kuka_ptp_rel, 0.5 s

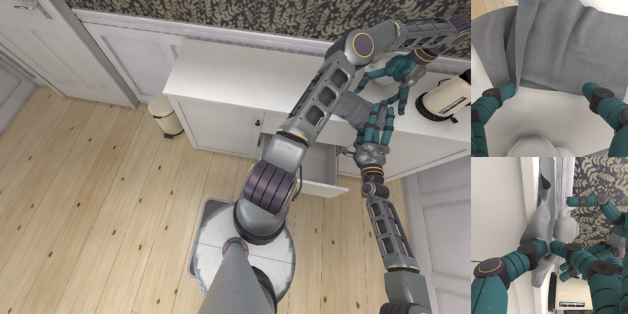R joints -3 106 54 80 96 10 162, 515 680 888, 2 99 -13, 0 13 99, 0, tips 0 -16 230, 37 142 224, 0 11 232, -37 124 232. L joints -110 -56 -117 51 -69 93 -39, 534 854 930, -16 -3 -99, -96 24 15, 120, tips 0 75 232, 37 -159 211, 0 -73 235, -37 -164 207. Torso joints 58. Camera -34 63 1735, -8 36 -93, 98 19 0

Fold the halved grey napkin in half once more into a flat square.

R: PTP_REL {A1 0.00, A2 0.01, A3 0.00, A4 -0.06, A5 -0.29, A6 0.00, A7 0.31}
L: PTP_REL {A1 6.37, A2 2.24, A3 0.80, A4 9.88, A5 -0.72, A6 -5.33, A7 3.71}
L: GRIP(119.9)
